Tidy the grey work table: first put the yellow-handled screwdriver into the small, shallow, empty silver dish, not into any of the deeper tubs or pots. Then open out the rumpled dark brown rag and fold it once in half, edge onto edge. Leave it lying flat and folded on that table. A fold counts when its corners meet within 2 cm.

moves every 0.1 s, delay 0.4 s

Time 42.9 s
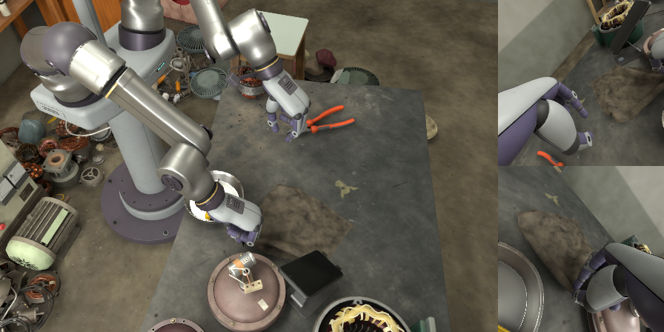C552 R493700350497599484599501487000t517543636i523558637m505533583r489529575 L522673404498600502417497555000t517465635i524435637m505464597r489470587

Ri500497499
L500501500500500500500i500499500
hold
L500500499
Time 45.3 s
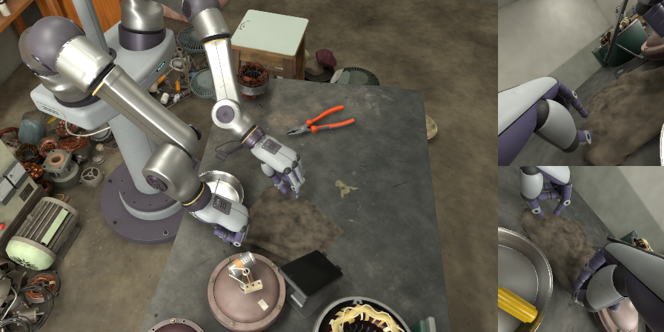C552 R488699350496599485599502486000t517543636i523558637m506533583r489529575 L526700384538588472428547552006t516469637i524429638m506463599r489470588

L500502500
L500503500
L500504500
L500503500
L500503500
L500503499
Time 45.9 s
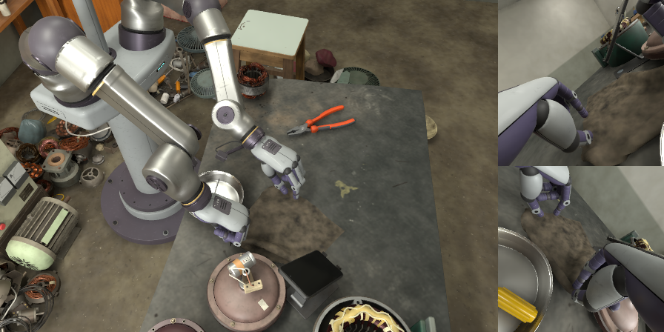C552 R488699350496599485599502486000t517543636i523558637m505533583r489529575 L526701384538588472428547552006t516469637i524429638m505463599r489470588

L501503497t500501500
L503503493
L504503491
L503502489t501502500
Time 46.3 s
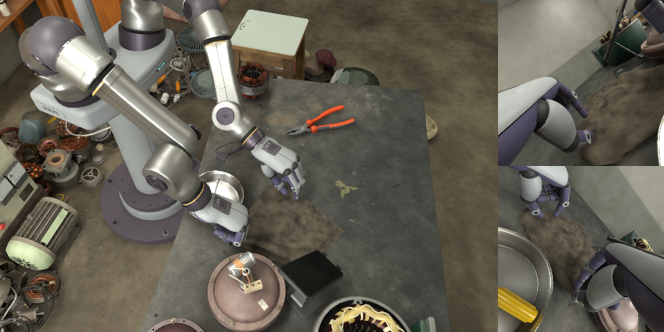C552 R488699350496599485599502486000t517543636i523558637m506533583r489529575 L526701384538588472428547552005t516468637i524429638m505463599r489470588

L504502488
L504503487
L504503488
L503503490t501503501
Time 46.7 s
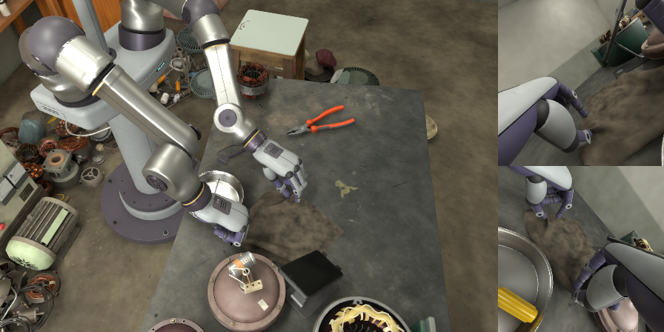C552 R488699350496599485599502486000t517543636i523558637m505533583r489529575 L527701381538588472428547552005t516468637i524429638m505463599r489470588

hold
hold
Lt502503501
hold
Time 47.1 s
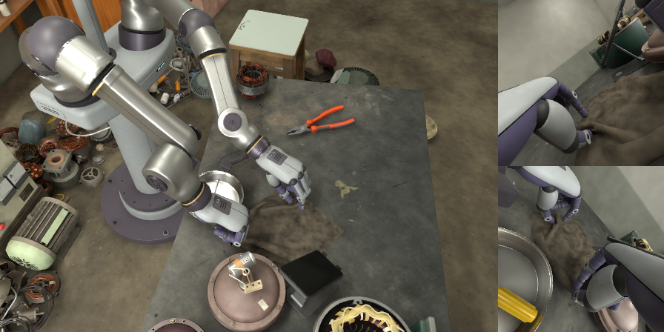C552 R488699350496599485599502486000t517543636i523558637m506533583r489529575 L529701376538589473428547552005t516468636i524429638m505463599r489470588

L499500500t502503501
L498494503
L497491507502501502500
L497495512505503506500t499500500
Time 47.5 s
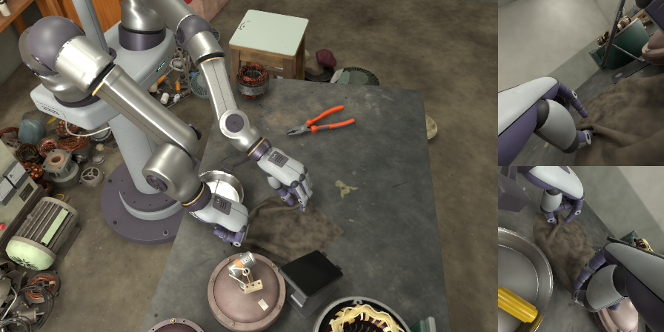C552 R488699350496599485599502486000t517543636i523558637m506533583r489529575 L529701376538588472428547552006t516468637i524429638m505463599r489470588

L497501514506504508500t499498500
L498504512505503506500t499498499
L499504507503502504500
L499503503
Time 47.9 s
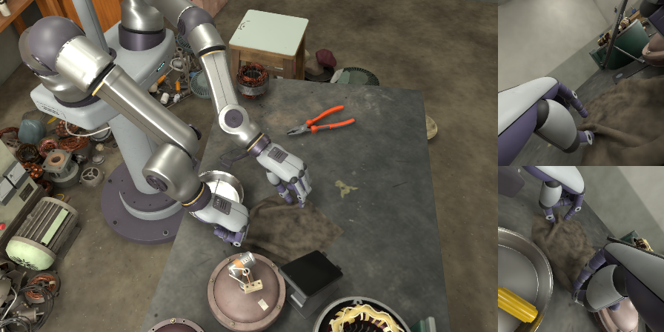C552 R488699350496599485599502486000t517543636i523558637m506533583r489529575 L528699379534591475428542555008t518471637i524429638m505463599r489470588

hold
hold
hold
L500499501
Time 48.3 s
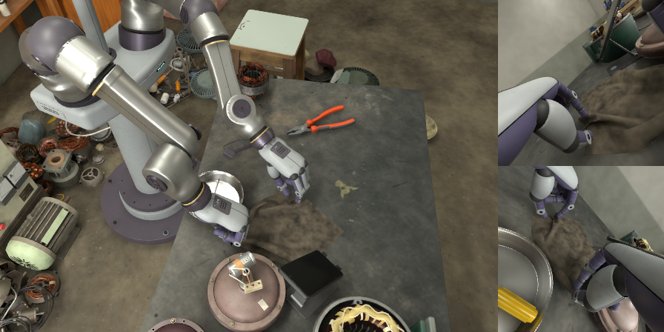C552 R488699350496599485599502486000t517543636i523558637m505533583r489529575 L527701382527594478427535559006t517469637i524429638m506463599r489470588

L499499502
L499501503
L499504502
L499505501
L499505500
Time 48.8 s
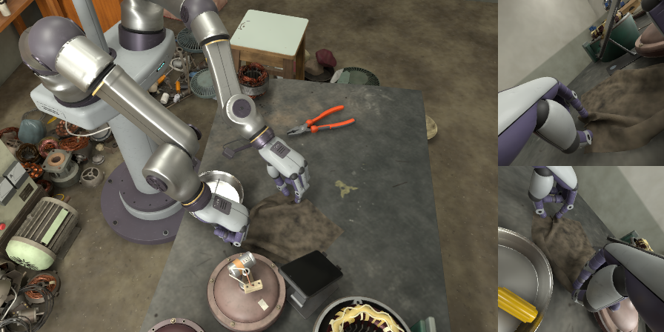C552 R488699350496599485599502486000t517543636i523558637m506533583r489529575 L527701383527594478427535559006t517469637i524429638m505463599r489470588

L500505500
Lt500501501
hold
hold
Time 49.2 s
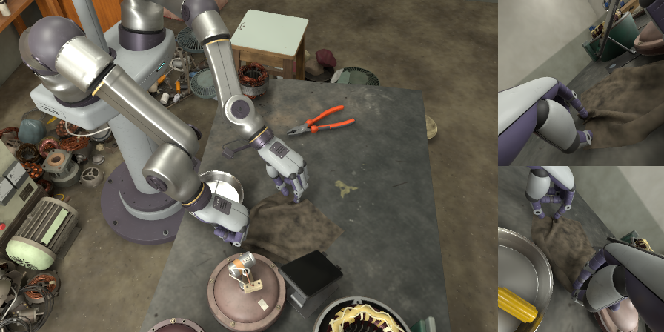C552 R488699350496599485599502486000t517543636i523558637m506533583r489529575 L526702383527594478427535559006t517468636i524429638m506463599r489470588

Lt500502501
hold
Lt500503501
R502500501 L499505503500499500500
R506499504501500499500 L498505508500498500500
R508499507 L497505513500497500500t499505501
R509499507501501499500 L496504515501497500500t498507501
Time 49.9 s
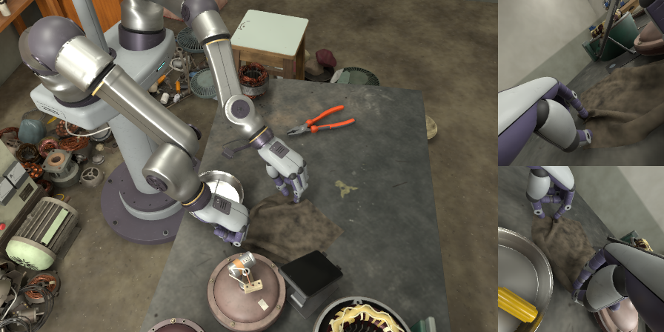C552 R488699350496599485599502486000t517543636i523558637m505533583r489529575 L526702383527594478427535559005t517467637i524429638m506463599r489470588

R509498507501501499500 L496504515501497500500t497508501
R509498507501500499500 L497503515500497500500t497509501
R510498507501500499500 L496504516501497500500t497510501
R510499507501501499500 L496504516501497500500
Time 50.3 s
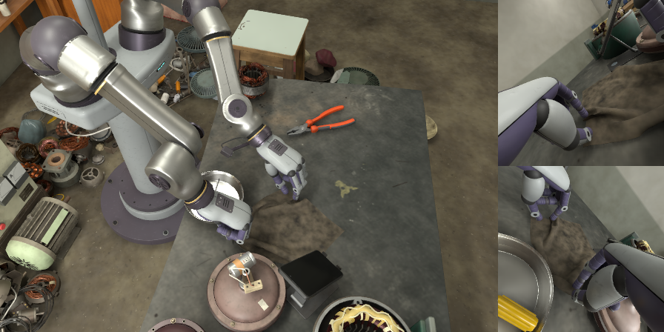C552 R491699352497599486599501486000t517543636i523558637m505533583r489529575 L526702387528594479425535556002t518464637i524429638m506463599r489470588

R509498507 L496504515501497501500t497509501
R509498507501500500500 L497504516501497501500t497509501
R509499507502500500500 L496504515501497500500t497509501
R510499507502501499500 L496504516501497500500t496509501
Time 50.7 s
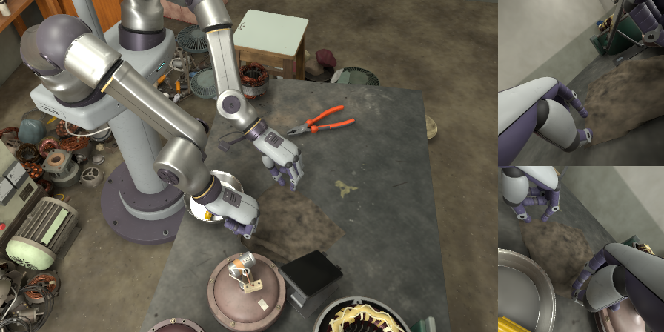C552 R495698355498599488599500485000t517543636i523558637m505533583r489529575 L524702393529594480423535553004t518466636i524429638m505463599r489470588

R507499506 L497504513
hold
R501500501 Lt497508502
L499505501
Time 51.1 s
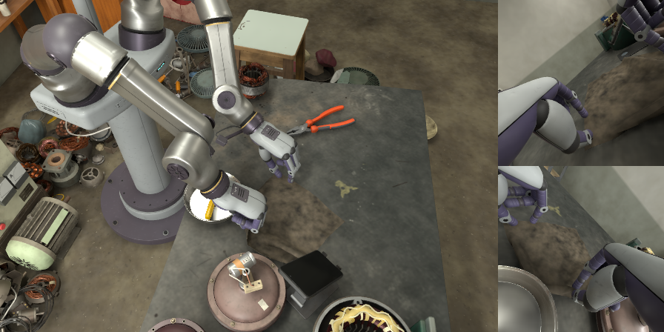C552 R499698359498599490599500484000t517543636i523558637m506533583r489529575 L523702400530594482420535549006t517469636i524429638m505463599r489470588

hold
Lt497507501
L500504501502499503500
L501501500505499508500
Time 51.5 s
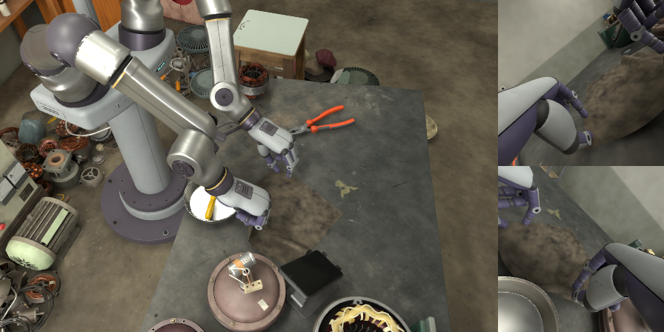C552 R500697360499600490599499483000t517543636i523558637m506533583r489529575 L522702402530594482420535548007t516469637i524429638m506463599r489470588

L501500500507499512500
L500500501508499513500t498505501
L500501501508499514500t500502500
L501502500508499513500t502496500
L499502499506500510500t503494499
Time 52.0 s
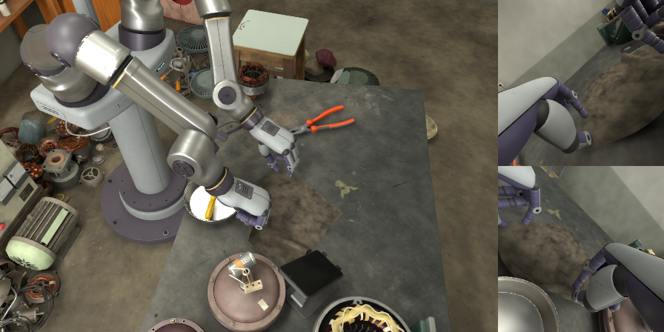C552 R500697360499600490599499483000t517543636i523558637m505533583r489529575 L523702402522597487417526549010t515472637i524429638m505463599r489470588

L497502499503500505500t502494499
hold
hold
hold
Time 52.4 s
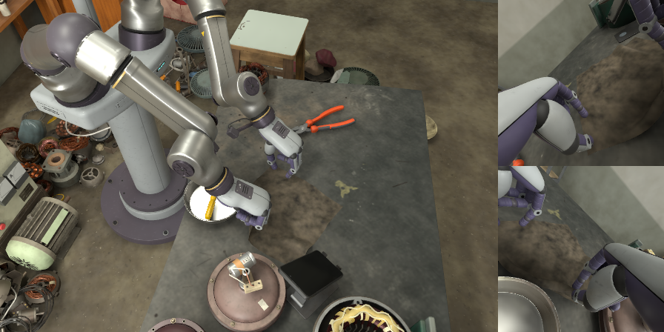C552 R500697360499600490599499483000t517543636i523558637m506533583r489529575 L522703403501600499413501550010t515473638i524429638m505463599r489470588

L500499500
L500497501
L499495502
L498496503
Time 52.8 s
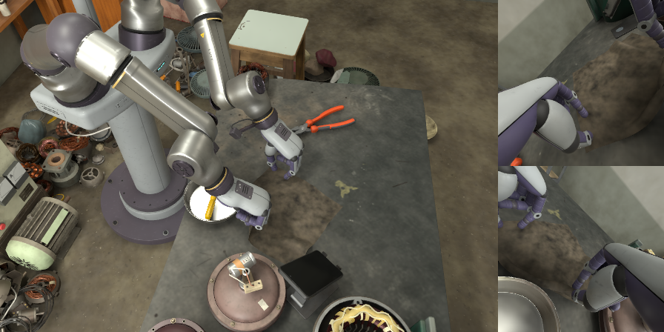C552 R500697360499600490599499483000t517543636i523558637m506533583r489529575 L521703403499600500413499549007t516469637i524429638m505463599r489470588

L497500504
L499503504
L500505502
L500505500
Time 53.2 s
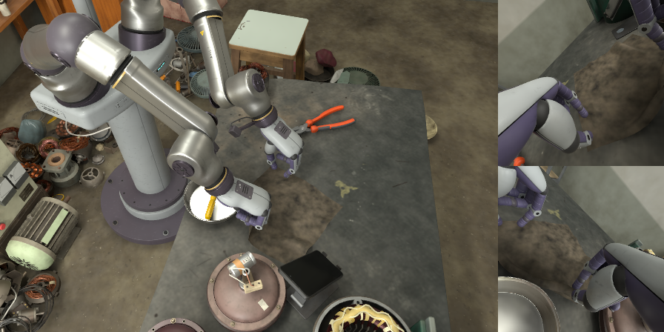C552 R500697360499600490599499483000t517543636i523558637m506533583r489529575 L521702404500600500413500549007t516469637i524429638m506463599r489470588

L500504500
L500503500
L500504500
hold
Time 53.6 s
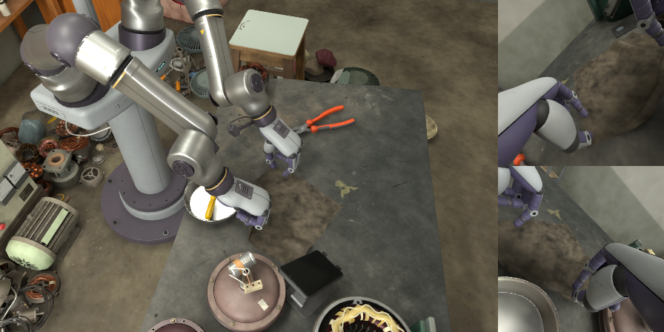C552 R500697360499600490599499483000t517543636i523558637m505533583r489529575 L520703405500600500413499549007t516469637i524429638m506463599r489470588

hold
L499504501
L499504501500500500500t500499500
hold
L499505501500500500500i500498501
hold
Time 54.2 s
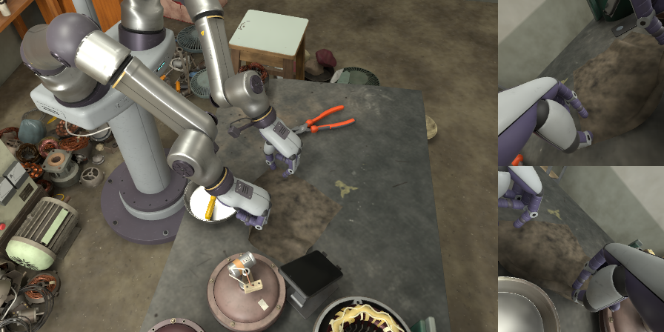C552 R500697360499600490599499483000t517543636i523558637m506533583r489529575 L521704404500600500413500549007t516470637i524430638m506463599r489470588

L500505500500500500500t501499500
hold
Li500498500
hold
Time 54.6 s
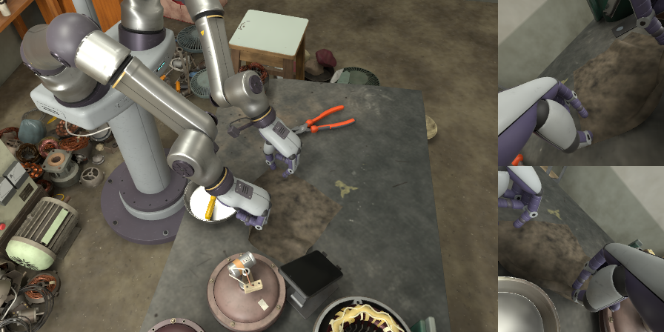C552 R500697360499600490599499483000t517543636i523558637m506533583r489529575 L521704405501600499413501549006t516469637i524429638m505463599r489470588

Lt501496500i500503500
Lt500494500i499504500
Li499505500
Lt500493500i499506500
L500505501t501492499i500505500
Lt501491499i500505500
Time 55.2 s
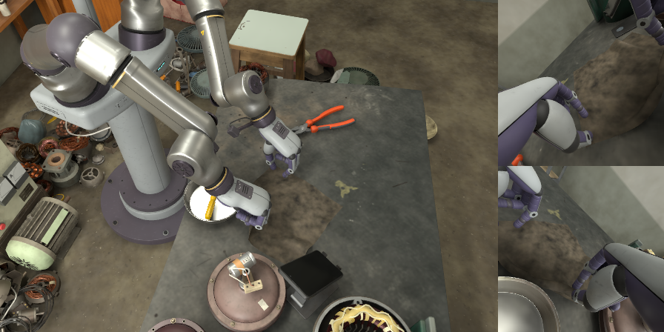C552 R500697360499600490599499483000t517543636i523558637m506533583r489529575 L521704404501600499413501549006t516469637i524430638m506463599r489470588

Lt501491499i500506500
L501504500t500491499i499506500
Lt500491499i499506500
Lt500490499i499506499
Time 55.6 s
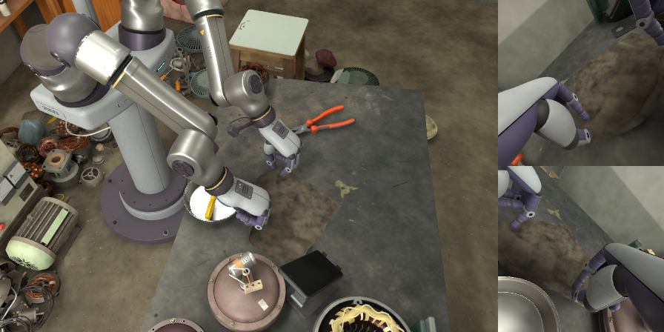C552 R500697360499600490599499483000t517543636i523558637m505533583r489529575 L520703405500600499413501549000t516467638i523437638m505463599r489470588

Lt500490498i499506498
Lt500489499
Lt500488498
Lt500491497i500499500
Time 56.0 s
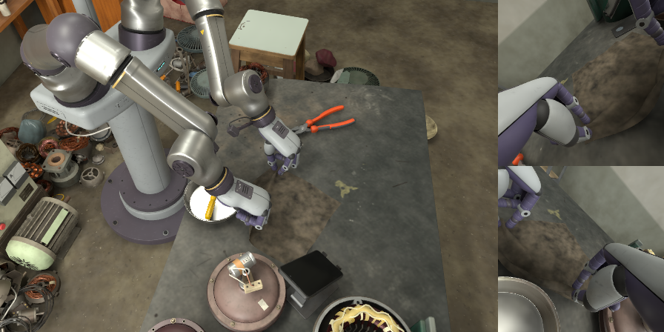C552 R500697360499600490599499483000t517543636i523558637m505533583r489529575 L520703405500600499413501549000t516464638i523444638m505463599r489470588

Lt501486495i500505498m500503497r500500498
Lt501482494i499510496m500502495r500502495
Lt501481494i499512495m500502495
Lm500502495r500501495
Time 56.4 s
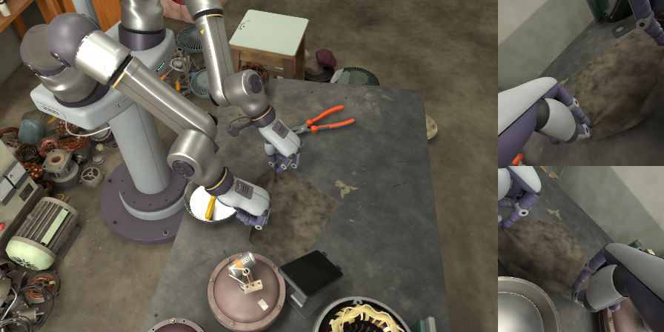C552 R500697360499600490599499483000t517543636i523558637m506533583r489529575 L520703405500600499413501549000t516462639i523447637m506462600r489470588

Lm500502495r500501495
Lm500502495r500501495
Lm500502495r500501495
Lm500502495r500501495
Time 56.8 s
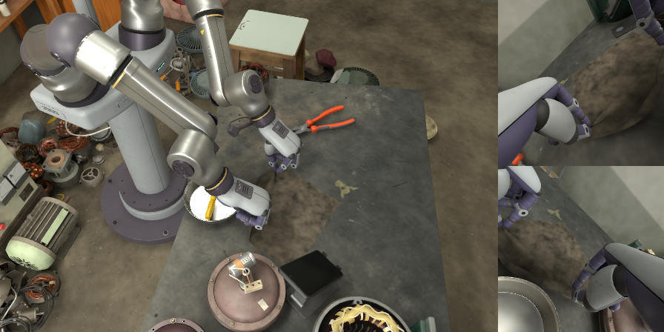C552 R500697360499600490599499483000t517543636i523558637m506533583r489529575 L520703405500600499413501549000t517461638i522448637m506463598r489471584

Lm500502495r500501495
Lm500502495r500501495
Lm500502495r500500496
R500499499 L501502500m500502495r500499497
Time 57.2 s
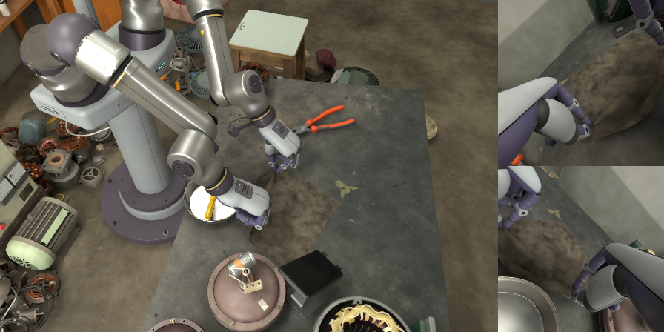C552 R500697360499600490599499483000t517543636i523558637m506533583r489529575 L520703405500600499413501549000t517461638i522448637m505463596r489472578

R501498499503502499500 L501496502499500500500m500502495r500499497
R502496500505504497500 L502488503498500499500m500502495
R502494501506505496500 L503482503497499499500m500502495r500500499
R502493500507505496500 L503480503497499499500m500502495
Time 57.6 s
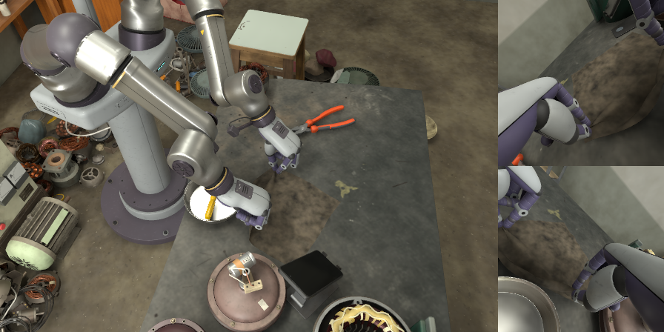C552 R500697360499600490599499483000t517543636i523558637m506533583r489529575 L520703405500600499413501549000t516461638i522448637m506464594r489473572

R502495500506504497500 L502481503497500499500m500502495
R501496500505503498500 L502485502497500499500
R501497500503502499500 L502491501m500501495
L500498501m500501495
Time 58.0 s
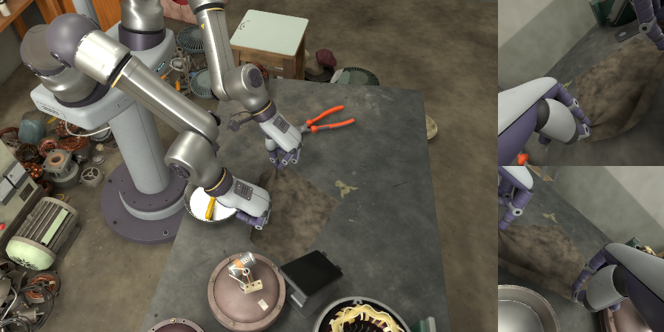C552 R501695360503600498597496477000t517543636i523558637m505533583r489529575 L521698406501600496413503548000t516461638i522448637m506465592r489472570

hold
Lm500501495
Lm500501495
Lm500501495
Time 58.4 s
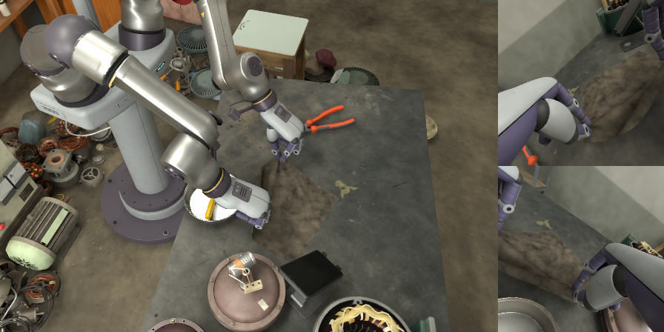C552 R502694360506600504596495473000t517543636i523558637m505533583r489529575 L522692406503600493413506548000t516461638i522448637m506465590r489472570

R500497501500500499500 L500496501500499500500m500501495
R500485506500502498500 L500484506500498499500m500501495
R500471510500503498500 L499471511499497498500m500501495
R500463513499503498500 L498463515499497498500
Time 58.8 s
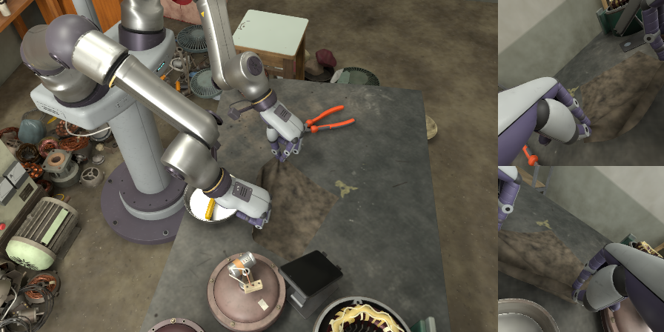C552 R502694360506600504596495473000t517543636i523558637m506533583r489529575 L522693406503600493413506548000t516461638i522448637m506466585r489472570

R500461514499503498500 L498459516499497498500m500501496
R500459516499503497500 L498458516499496498500
R500459515499504497500 L498459516500496498500
R500459515500504497500 L498458516500496498500m500501497
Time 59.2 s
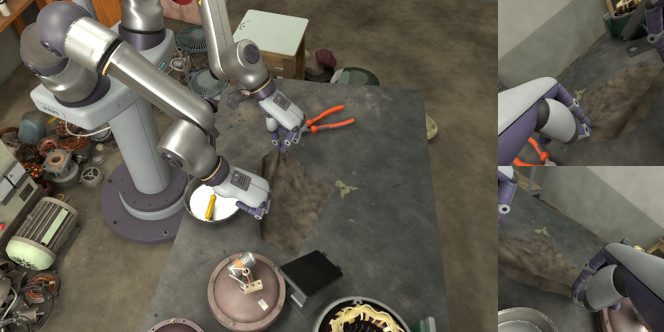C552 R502683364509600503595492470000t517543636i523558637m505533583r489529575 L522682410505600492411508545000t516461638i522448637m505467582r489472570

R501460515500504497500 L499458516499496497500
R500460515499504497500 L499458516499496497500
R502464513499504497500 L501462515499496498500
R508479508499503497500t500504499 L506478510499497498500
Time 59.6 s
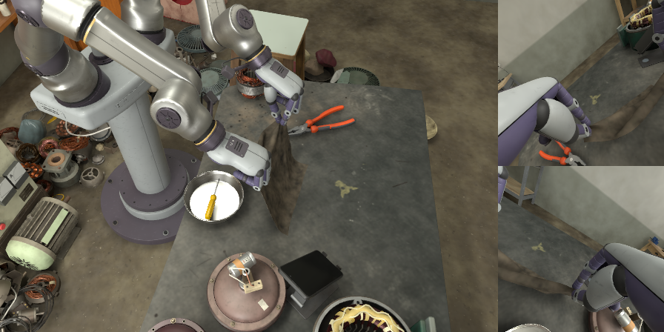C552 R503665370514599500593487465000t517543636i523558637m506533583r489529575 L521663418509599490409512539000t516461638i522448637m506467581r489472570

R514497504499503498500r500500499 L512497505500498497500
R517511498499503499500 L516512499500499497500
R517520495498503498500i500496499 L517520495
R519524494 L519525494499500499500
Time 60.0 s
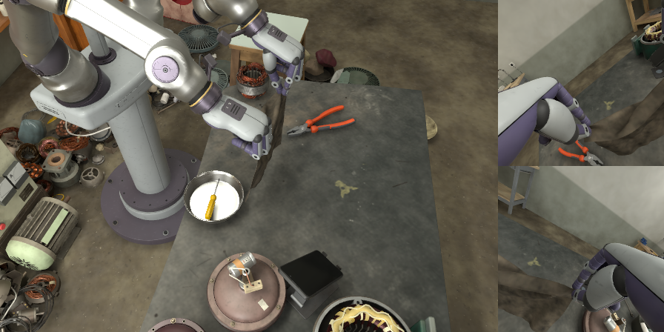C552 R505650376518598498590483460000t517543636i523558637m505533583r489529575 L522648424514598489407517534000t516461638i522448637m505467581r489472570

R521526494499501498500t500505499 L520524493
R523526492t500505499m500500501 L523526493
R523524491500500498500t500506498i500495498r500500499 L523525491500500499500
R526525490t500505499i500496499m500499500 L525526491
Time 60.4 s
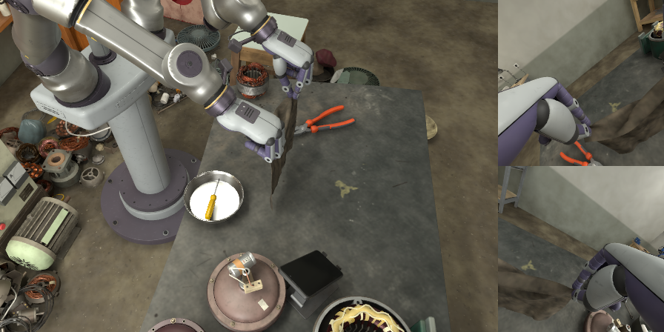C552 R512657374519598494588480457000t517543636i523557638m506533583r489529574 L530655422517598489408519533000t516461638i522448637m506467581r489472570

R525525490500501499500t500506498i500495498 L524525491
R526524491499501499500t500507498i499494498r500500499 L524525492
R525523490498501498500t500509497i499493497m500499498r500500498 L524526491
R525524491499502498500t500507498i499494498 L525526491
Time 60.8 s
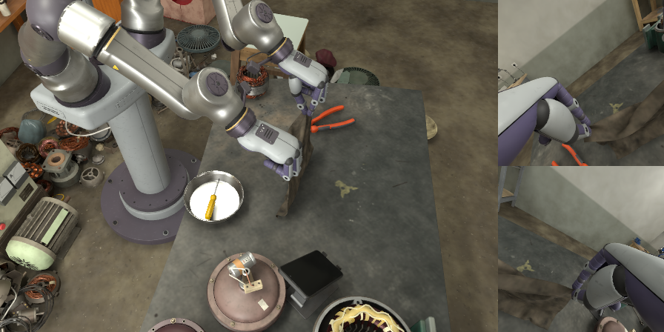C552 R522669370521598494587478456000t517543637i523558638m505533583r489529574 L540666419517598489408520533000t516461638i522448637m506467581r489472570

R525524491499502498500t500508497i499493497m500500497 L524525491
R524522492498502498500t500509497i499492497r500499499 L523523492
R520519492498502498500t501511497i499491496 L519519492
R512510496t501512496i499490495m500499497 L511511496
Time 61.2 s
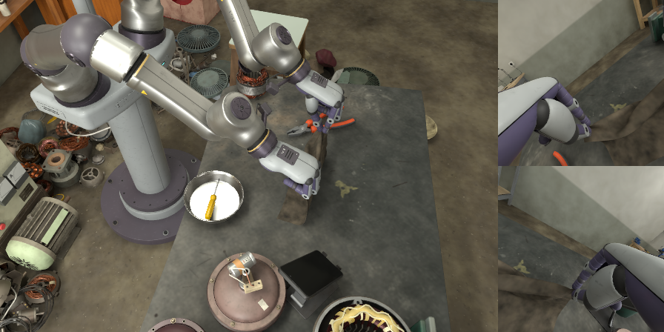C552 R533680367522597492586477455000t517543637i523557638m505532582r489529572 L551678415517598489408520533000t516461638i522448637m505467581r489472570

R504503498499501499500t501510497i499491496r500500499
Rt501506498i500495498
Rt501504499i500496499m500499500r500501501
Rm500500502r500501502
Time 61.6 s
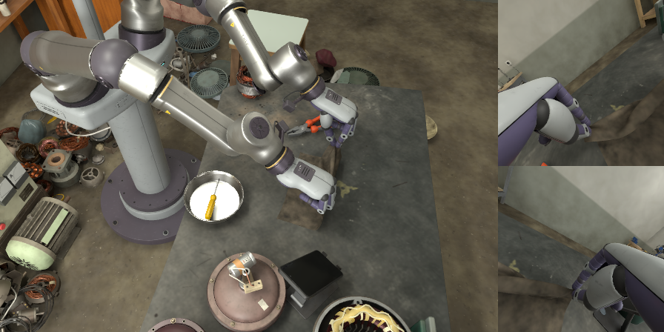C552 R541689364524597490585474453000t517544636i523557638m505533581r489528571 L558686412517598489408520533000t516461638i522448637m505467581r489472570

Rt500505499r500500503
Rm500500502r500500503
R496502501501501502500 L497502500500501502500
R490504501503502505500i500495498 L493505501501502505500
R483507502504502508500t501506498 L487508501503502508500
